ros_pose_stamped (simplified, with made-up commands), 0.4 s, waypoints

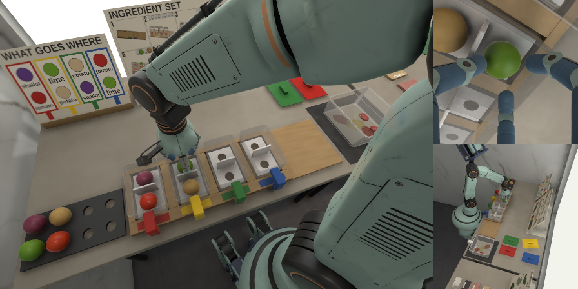R 303 135 64, 0 0 -100, 99 -16 0, 43, tips 0 -30 146, 27 15 146, -23 14 146. Base. Head -29 57. Camera 39 177 528, 47 -26 -84, -48 -88 0
pose: {position: {x: 0.3035, y: 0.1353, z: 0.0637}, orientation: {x: 0.762, y: 0.647, z: 0.000, w: 0.002}}
gripper: {position: 0.0427}
thumb: {thumb_x: 0.0000, thumb_y: -0.0298, thumb_z: 0.1462}
index: {index_x: 0.0268, index_y: 0.0154, index_z: 0.1458}
middle: {middle_x: -0.0233, middle_y: 0.0142, middle_z: 0.1455}
base: {forward: 0.0000, left: 0.0000, turn_left: 0.000}
head: {pan: -0.501, tilt: 1.001}

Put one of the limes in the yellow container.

pose: {position: {x: 0.2969, y: 0.1623, z: 0.0985}, orientation: {x: 0.779, y: 0.627, z: -0.001, w: 0.002}}
gripper: {position: 0.0475}
thumb: {thumb_x: 0.0000, thumb_y: -0.0313, thumb_z: 0.1464}
index: {index_x: 0.0275, index_y: 0.0150, index_z: 0.1465}
middle: {middle_x: -0.0272, middle_y: 0.0157, middle_z: 0.1461}
